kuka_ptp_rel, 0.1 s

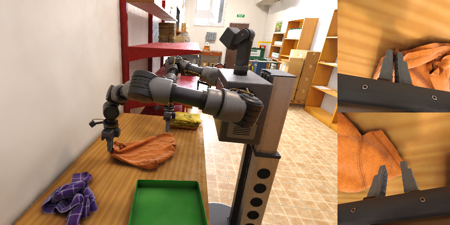R joints 102 35 -119 130 -57 -7 1, 401 -192 844, 0 17 -98, -2 -98 -17, 26. L joints 103 7 -125 68 -59 20 -24, 650 138 871, 9 -2 -100, 3 -100 2, 6. Torso joints 685. Base. Camera 270 978 1414, 10 -93 -36, -99 -12 4

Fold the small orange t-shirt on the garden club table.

R: PTP_REL {A1 0.95, A2 0.26, A3 0.90, A4 -0.84, A5 -0.12, A6 1.80, A7 2.98}
L: PTP_REL {A1 -0.10, A2 0.60, A3 0.25, A4 0.42, A5 0.43, A6 -0.07, A7 -0.28}
L: GRIP(7.1)
